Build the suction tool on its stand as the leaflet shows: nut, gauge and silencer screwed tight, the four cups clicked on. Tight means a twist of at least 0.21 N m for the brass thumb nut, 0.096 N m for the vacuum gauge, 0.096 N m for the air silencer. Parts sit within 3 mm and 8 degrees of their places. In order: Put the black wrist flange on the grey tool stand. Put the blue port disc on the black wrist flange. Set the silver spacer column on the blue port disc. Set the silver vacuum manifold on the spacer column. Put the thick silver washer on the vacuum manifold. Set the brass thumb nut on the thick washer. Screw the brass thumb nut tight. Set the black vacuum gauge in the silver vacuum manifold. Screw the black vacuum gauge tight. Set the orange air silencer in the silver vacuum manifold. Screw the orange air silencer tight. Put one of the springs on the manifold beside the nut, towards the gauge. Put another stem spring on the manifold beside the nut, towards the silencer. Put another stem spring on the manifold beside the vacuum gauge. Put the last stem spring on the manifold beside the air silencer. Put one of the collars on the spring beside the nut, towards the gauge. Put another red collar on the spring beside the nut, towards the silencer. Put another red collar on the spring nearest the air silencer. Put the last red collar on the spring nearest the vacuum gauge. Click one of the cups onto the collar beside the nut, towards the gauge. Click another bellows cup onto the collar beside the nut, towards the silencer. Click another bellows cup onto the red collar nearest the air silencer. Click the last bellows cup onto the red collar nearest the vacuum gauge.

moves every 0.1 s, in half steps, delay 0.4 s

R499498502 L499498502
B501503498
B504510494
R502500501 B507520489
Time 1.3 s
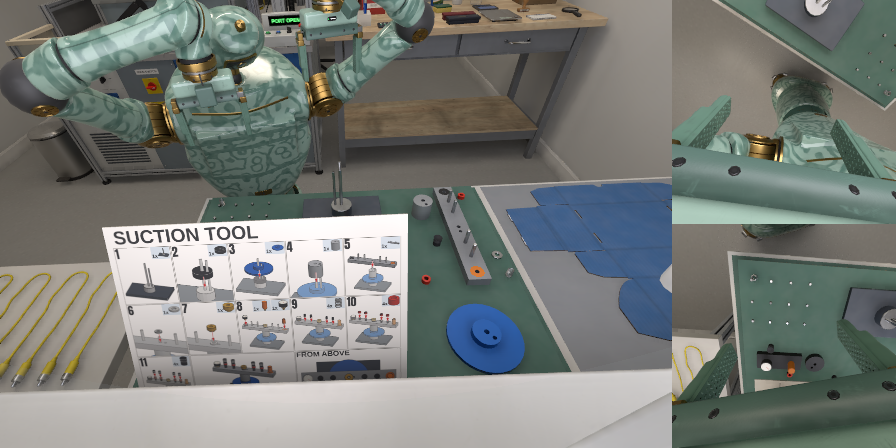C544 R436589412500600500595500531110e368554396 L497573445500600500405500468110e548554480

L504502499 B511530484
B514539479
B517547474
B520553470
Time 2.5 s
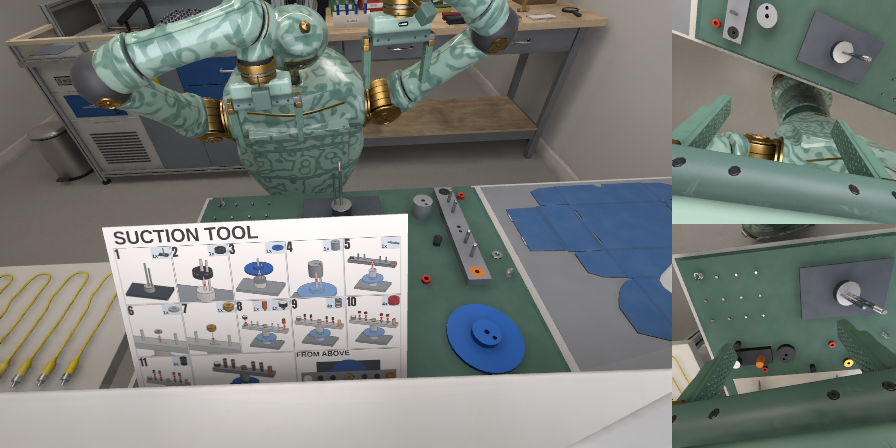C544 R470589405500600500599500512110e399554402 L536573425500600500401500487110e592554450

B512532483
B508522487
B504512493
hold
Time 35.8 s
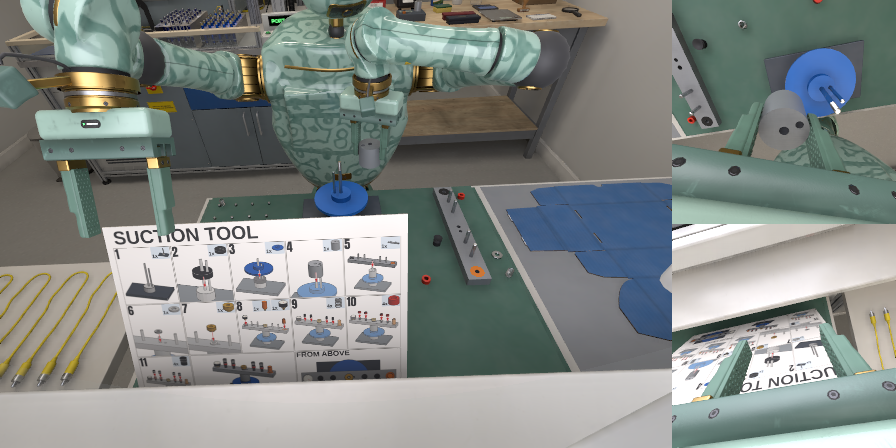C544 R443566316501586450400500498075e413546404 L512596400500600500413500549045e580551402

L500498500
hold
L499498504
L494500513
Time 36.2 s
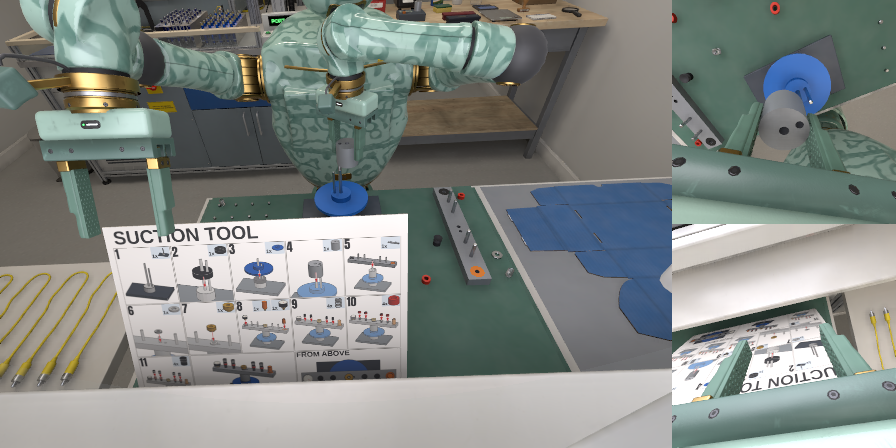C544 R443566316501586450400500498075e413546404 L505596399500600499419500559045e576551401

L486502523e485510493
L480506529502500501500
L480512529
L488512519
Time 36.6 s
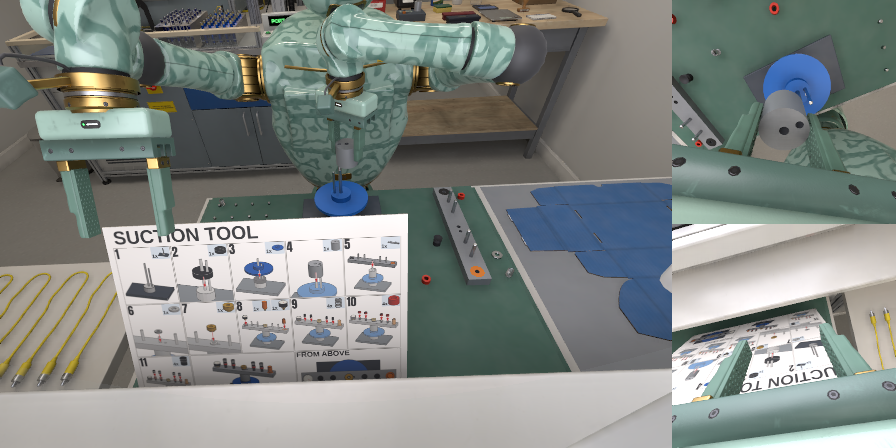C544 R443566316501586450400500498075e413546404 L505597399500600500420500560045e575551400

L496512507
L499510502
L502508501
L502504501
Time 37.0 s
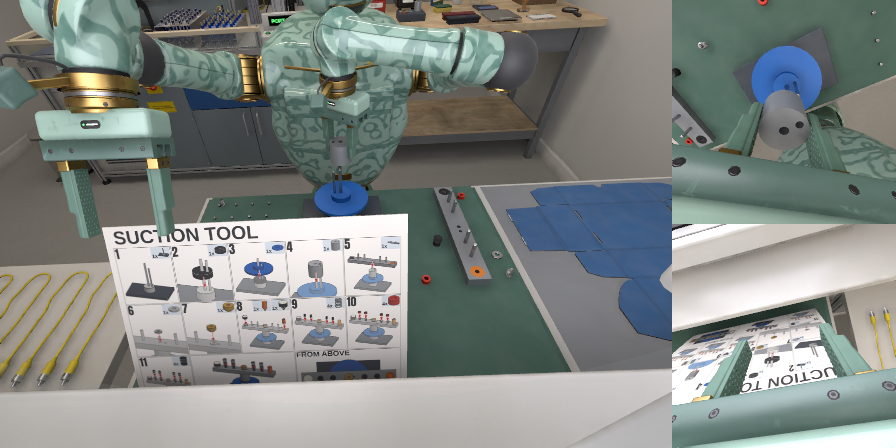C544 R443566316501586450400500498075e413546404 L501599405500600500420500560045e571554399

hold
L499498502
hold
L499500502
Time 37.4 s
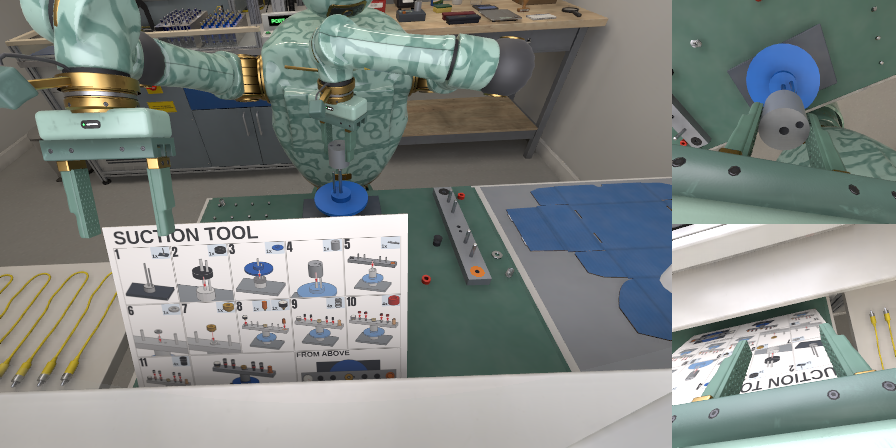C544 R443566316501586450400500498075e413546404 L501601405500600501420500560045e571555398

L499508502
L501518503
L501522503
L500520500
L500518500
L499520502
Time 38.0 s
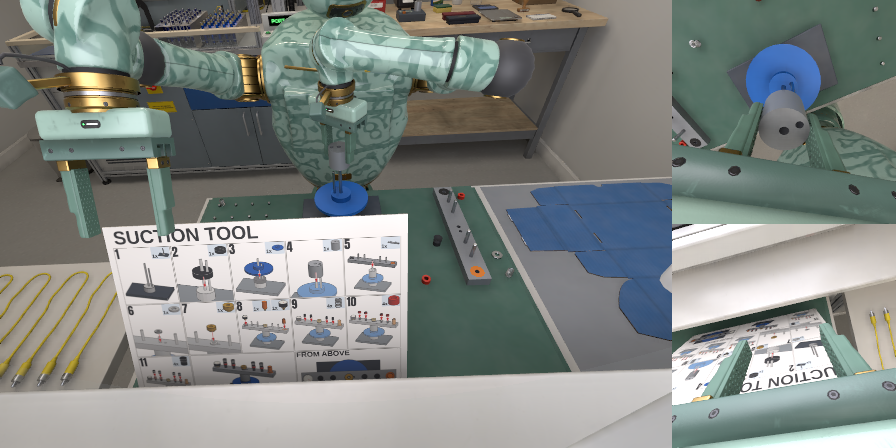C544 R443565316501586450400500498075e413546404 L501603405500600501420500560045e571557398

L499532502
L500544500
L502550501
L500546500
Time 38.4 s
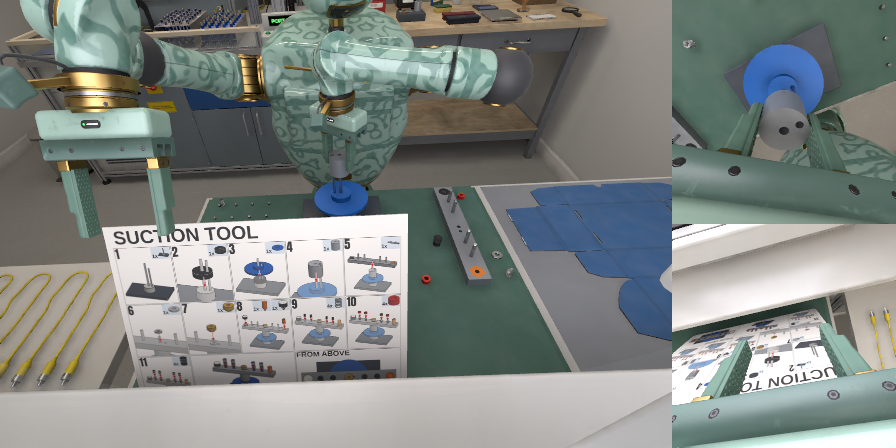C544 R443565316501586450400500498075e413546404 L501608405500600501420500560045e571560397

L500534500
L500518500
L500506500
L500500500
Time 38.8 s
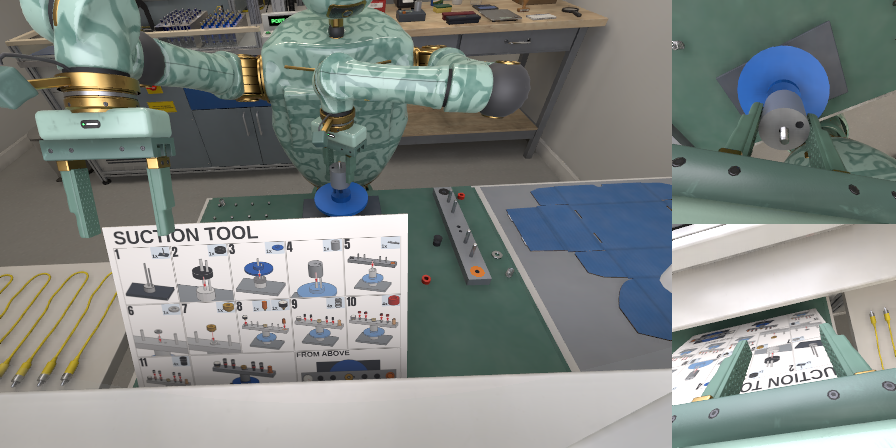C544 R443565316501586450400500498075e413546404 L501618405500600501420500560045e572566396

hold
hold
L500500500499500502513
hold
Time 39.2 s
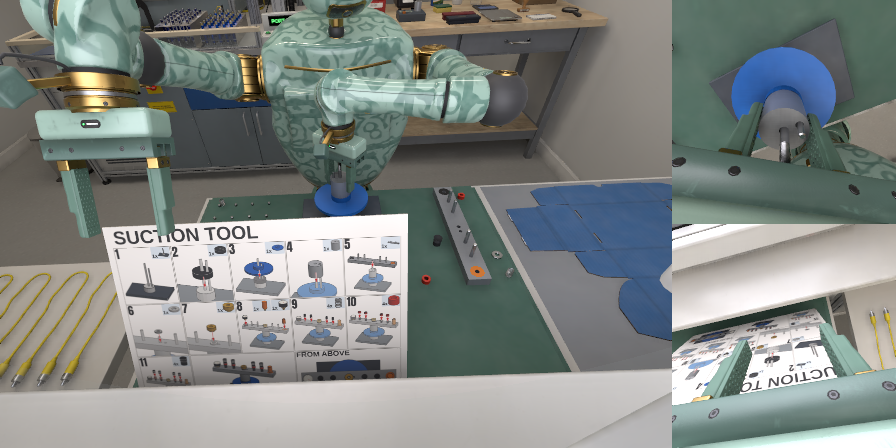C544 R443565316501586450400500498075e413546404 L501621405500600501420500560045e572567395

hold
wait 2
L501500503
hold
hold
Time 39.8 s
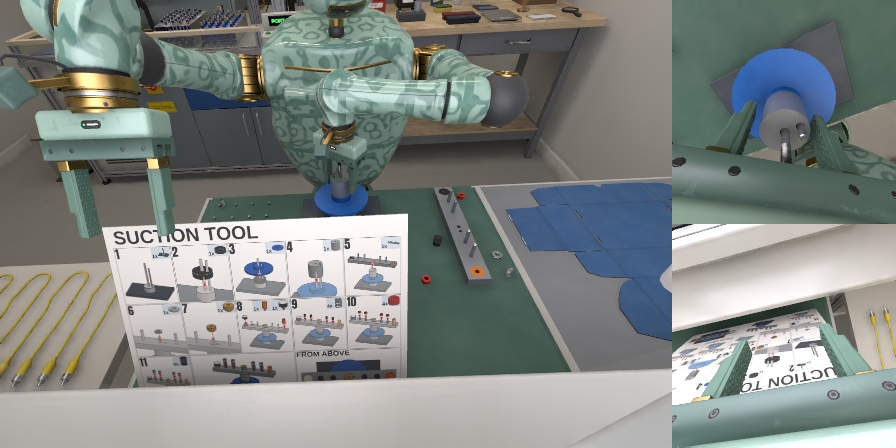C544 R443565316501586450400500498075e413546404 L501622405499600501420499560058e572567395

hold
L499482502
L499462502500498500500e497484503
L502436501500486500500e500470506
L508416500500468500500e507456511
L522408496501440498500e519454514
L538412493501416498500
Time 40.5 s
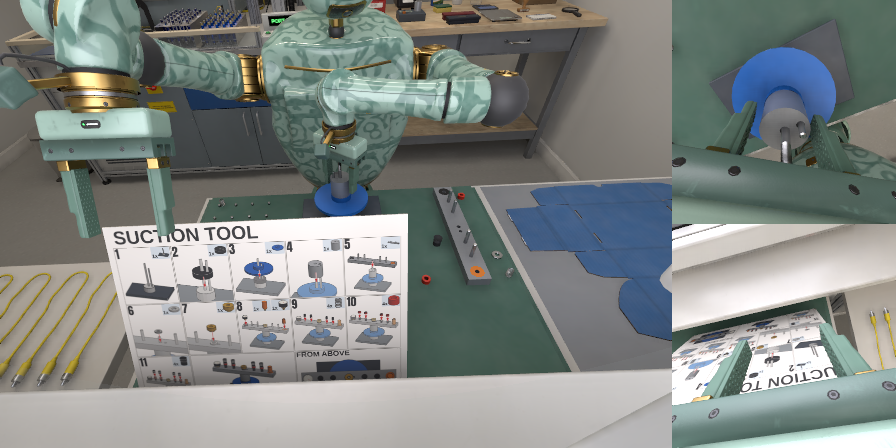C544 R443566316501586450400500498075e413546404 L501619405499600501420499560058e572566396

L554434490500406500500
L565456487500402500504
L572478485502400501500
L570494484502400501504e565518518
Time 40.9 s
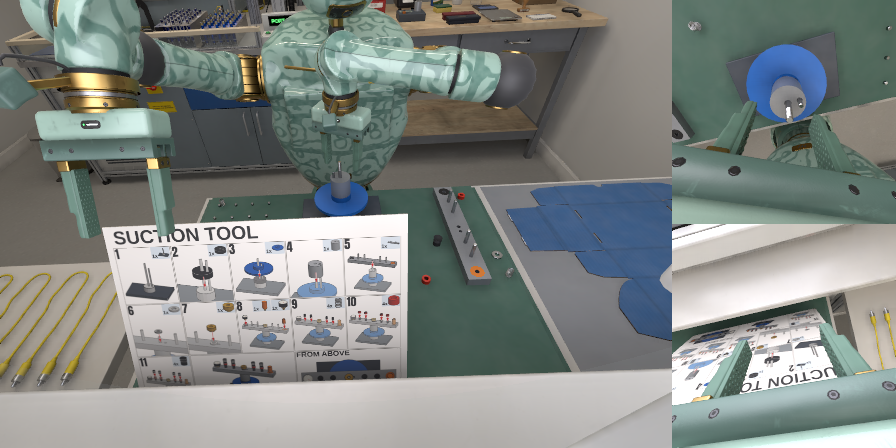C544 R443565316501586450400500498075e413546404 L504602404499600500405499530058e576556399

L568506484501402498500e562526517
L566512485501400498504e555530517
L564518484500400500500e557536520
L561520486500400500503e552532522
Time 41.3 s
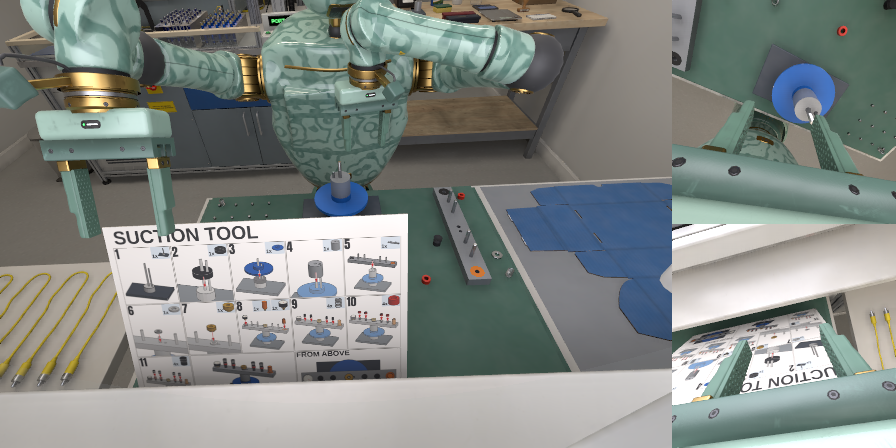C544 R443566316501586450400500498075e413546404 L518594401498600500409499458067e590557403

L561524488503400499500e549534524
L559528487503400499500e547536525
L559532485501402498500e544540526
L559534485501402498500
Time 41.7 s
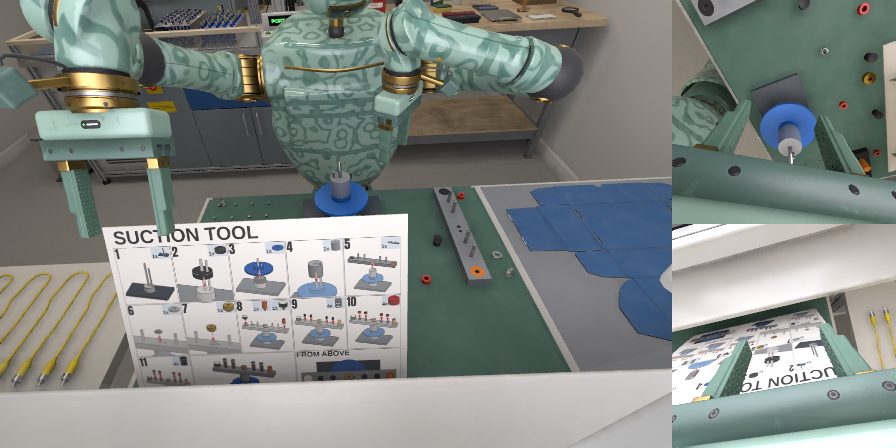C544 R443565316501586450400500498075e413546404 L532597398498600499462499407074e602564407

L559538487500402500500
L559542487500400500500
L561548486500400500500
L563554486502404501500
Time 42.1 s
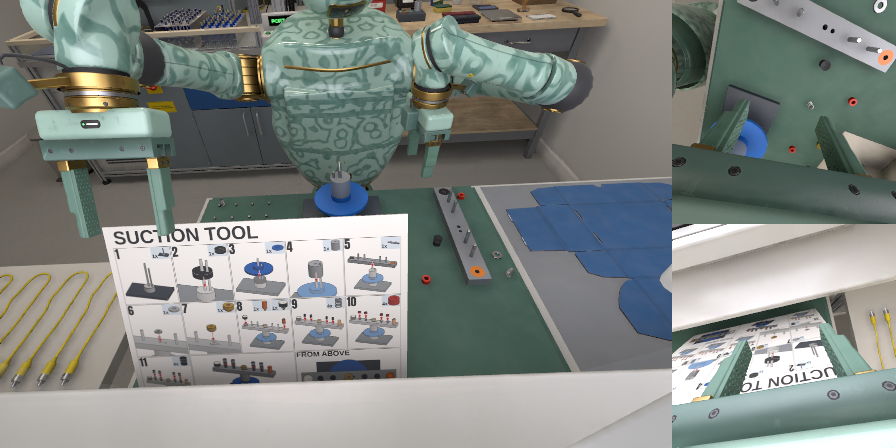C544 R443566316501586450400500498075e413546404 L545603395499600500536500407074e612573413

L563562486502410501500
L557566486501422498500
L538556491501450498500
L518540497500478500500
